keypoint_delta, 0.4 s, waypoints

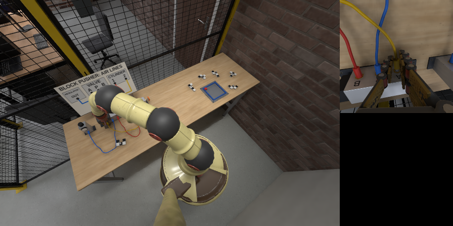R -526 977 410, -23 97 6, -84 -16 -52, 13. Base. Camera 1035, 1 88 47, 100 -1 0

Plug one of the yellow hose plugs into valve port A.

R492498513494498498505500505 B500500500
